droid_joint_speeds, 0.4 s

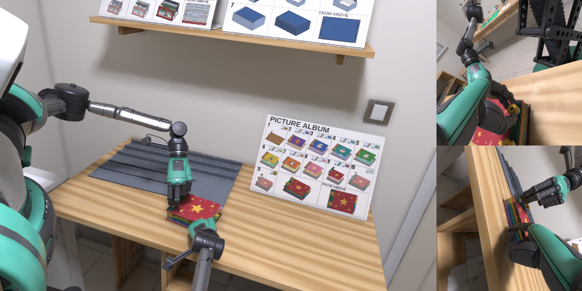R joints 43 18 -67 84 56 -35 -46, 477 123 1, 40 20 -89, 0 98 22, 0, tips 33 78 94, 29 109 122, 6 40 64, -10 37 59, -22 37 54. L joints 73 63 -87 84 122 -75 -98, 436 280 68, 0 -3 -100, 31 95 -2, 14, tips 15 -33 123, 25 -62 125, 6 -61 125, -10 -42 56, -22 -42 51. Torso joints 297. Base. Camera 171 -475 679, 42 78 -45, 89 -44 8

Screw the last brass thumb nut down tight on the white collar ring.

[0.00, 0.00, 0.00, 0.00, 0.00, 0.00, 0.00, 1.00, 0.000, 0.000, 0.000, 0.000, 0.000, 0.000, 0.000, 0.000, 0.000, 0.000, 0.000, 0.000, 0.000, 0.000, 0.000, 0.25, -0.67, -0.25, -0.49, -0.44, -1.05, -1.51, 1.00, 0.000, 0.000, 0.000, 0.000, 0.000, 0.000, 0.000, 0.000, 0.000, 0.000, 0.000, 0.000, 0.000, 0.000, 0.000, 0.000, 0.000, 0.000, 0.000]
